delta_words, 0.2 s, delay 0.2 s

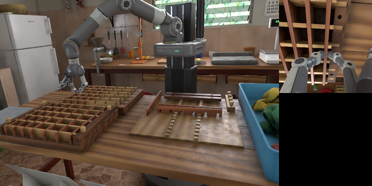R -405 349 1209, 0 100 0, -95 0 32, 3, tips 0 -14 175, 30 126 156, 0 13 177, -30 126 155. Base. Camera 418, -2 30 95, 100 6 0

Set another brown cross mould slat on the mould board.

R right 0 tipaway 0 open 6t500497500i500500500m500502500r500500500
